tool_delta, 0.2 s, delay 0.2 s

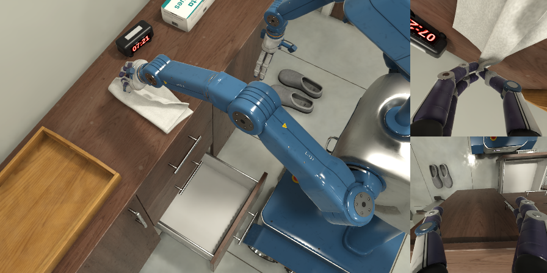R 203 1154 863, 0 100 1, -54 1 -84, 126, tips 0 -75 146, 12 74 147, -12 74 147. L -282 1068 737, -58 71 40, -20 36 -91, 0, tips 0 9 147, 12 -7 148, -12 -7 148. Camera 1955, -2 90 44, 100 2 0

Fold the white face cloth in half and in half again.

R500500500i500500500m500500500 L505489510501498500501t500489495i500508496m500509496
